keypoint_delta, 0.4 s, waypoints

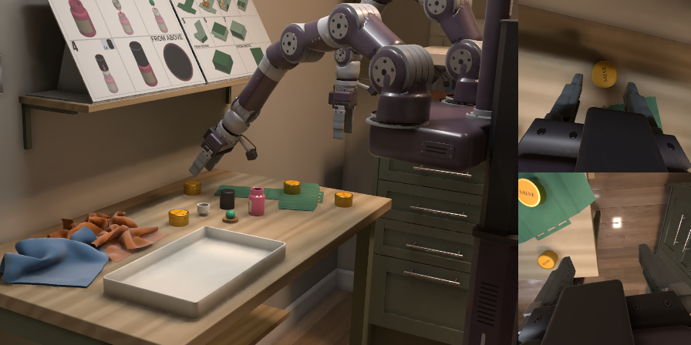R 258 393 2052, 0 100 0, 38 0 93, 94. L -142 480 1914, -53 80 29, 47 -1 88, 61. Base. Camera 560, 1 25 97, 100 -3 0

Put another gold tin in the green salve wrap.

R500500500 L498506502506499512492499486 B500500500
